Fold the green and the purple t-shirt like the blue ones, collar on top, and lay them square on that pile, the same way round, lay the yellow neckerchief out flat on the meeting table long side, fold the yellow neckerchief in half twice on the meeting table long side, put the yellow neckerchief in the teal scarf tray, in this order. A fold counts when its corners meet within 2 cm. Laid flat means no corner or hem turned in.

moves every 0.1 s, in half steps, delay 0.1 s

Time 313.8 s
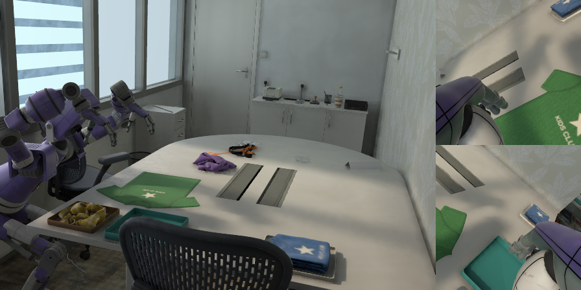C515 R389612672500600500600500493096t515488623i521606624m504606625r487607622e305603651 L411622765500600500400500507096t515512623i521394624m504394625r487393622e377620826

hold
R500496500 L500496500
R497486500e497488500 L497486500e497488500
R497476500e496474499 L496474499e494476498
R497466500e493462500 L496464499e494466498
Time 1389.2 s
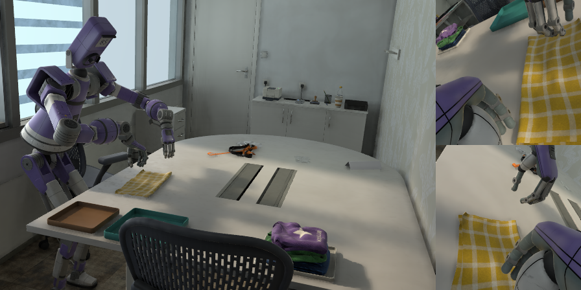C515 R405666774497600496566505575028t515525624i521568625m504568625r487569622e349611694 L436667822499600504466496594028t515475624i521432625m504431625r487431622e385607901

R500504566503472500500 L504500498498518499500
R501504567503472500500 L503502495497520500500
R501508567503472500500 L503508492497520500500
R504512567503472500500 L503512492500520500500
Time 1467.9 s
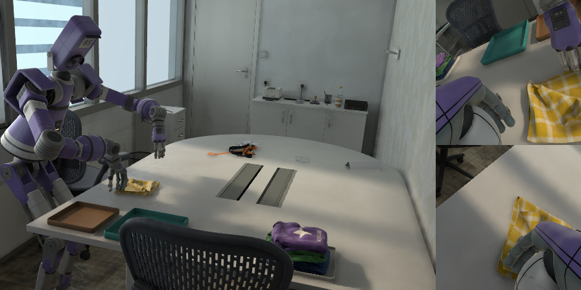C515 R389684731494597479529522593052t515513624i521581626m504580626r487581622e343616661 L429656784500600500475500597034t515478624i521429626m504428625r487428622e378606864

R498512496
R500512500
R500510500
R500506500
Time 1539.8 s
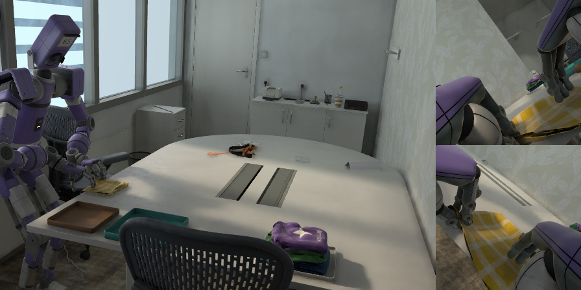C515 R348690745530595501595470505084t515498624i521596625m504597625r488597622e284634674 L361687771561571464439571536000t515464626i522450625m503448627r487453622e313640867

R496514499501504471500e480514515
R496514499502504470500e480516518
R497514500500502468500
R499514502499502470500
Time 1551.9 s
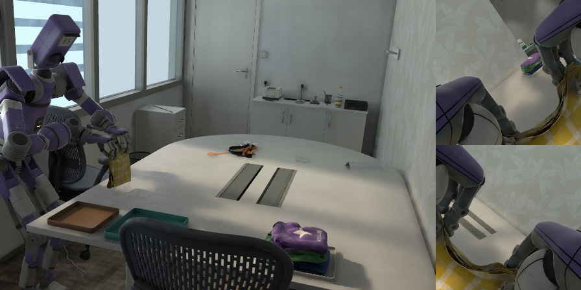C515 R386646735544590498590456496000t516540623i521555625m504555625r487550622e307622670 L394645762539590479421544543000t515464626i522450625m503448626r487453622e347631857

R542478488500500503500 L541478487
R542480488 L542480488502500501500
R542484488 L542486488502500501500
R545486488500500500500e525482503 L545490488
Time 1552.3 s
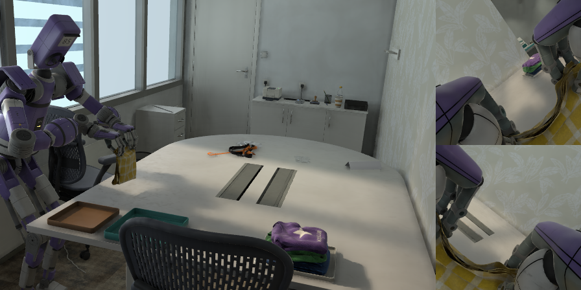C515 R395641733543590498590457496000t516540623i521555625m504555625r487550622e312618670 L403641760537590480421543543000t515464626i522450625m503448626r487453622e353628853

R547492489 L547494489
R545496488 L547496489
R546496486500500500500 L548496487
R548496485 L549494486e521484481
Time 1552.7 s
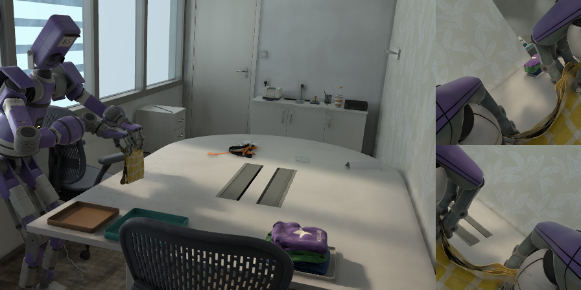C515 R406639730542591498591458496000t516540623i521555625m504555625r487550622e317615672 L413639757537591480420542543000t515464626i522450625m503448626r487453622e357626849

R549494486 L549494486
R551492487 L552494488
R550494489 L552496488
R552496488e525486513 L555496485
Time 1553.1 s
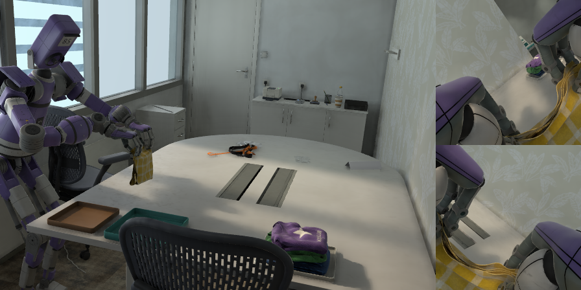C515 R415638727542591498591458496000t516540623i521555625m504555625r487550622e321613674 L422638754537591480420542544000t515464626i522450625m503448626r487453622e362623844

R554500487 L556498486
R555498485 L556498486
R550498484 L551498487
R541500487 L540498489
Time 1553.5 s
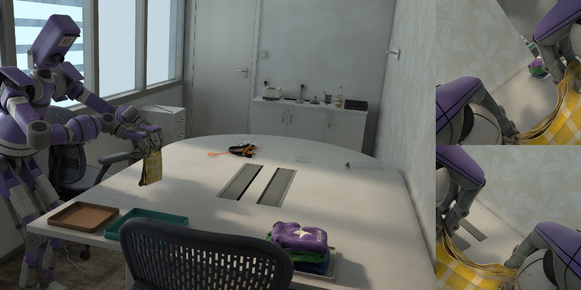C515 R428638724542591498591458496000t516540623i521555625m504555625r487550622e327611677 L436638751537591480420542543000t515464626i522450625m503448626r487453622e366620838

R529500491 L529500491
R513498495
hold
hold
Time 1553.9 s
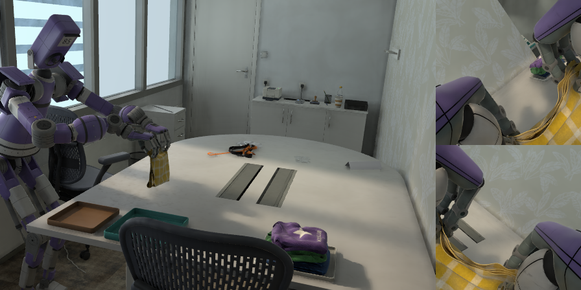C515 R435638722542591498591458496000t516540623i521555625m504555625r487550622e330610680 L443638749537591480420542543000t515464626i522450625m503448626r487453622e368619834

hold
hold
hold
hold
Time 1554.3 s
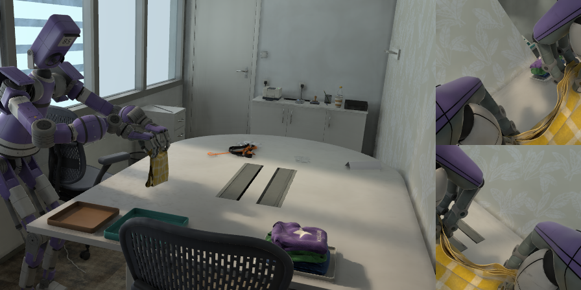C515 R435637722542591498591458496000t516540623i521555625m504555625r487550622e330610680 L442638749537591480420542543000t515464626i522450625m503448626r487453622e368619834

hold
hold
hold
hold
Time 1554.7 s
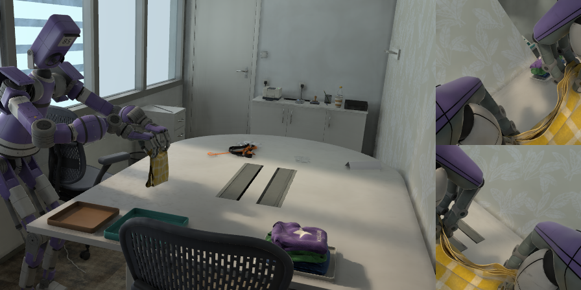C515 R435637722542591498591458496000t516540623i521555625m504555625r487550622e330610680 L442638749537591480420542543000t515464626i522450625m503448626r487453622e368619834

hold
hold
hold
hold
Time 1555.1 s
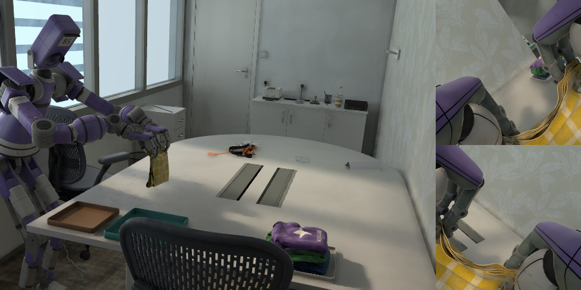C515 R435637722542591498591458496000t516540623i521555625m504555625r487550622e330610680 L442638749537591480420542543000t515464626i522450625m503448626r487453622e368619834

hold
hold
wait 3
B501499500
B502496500
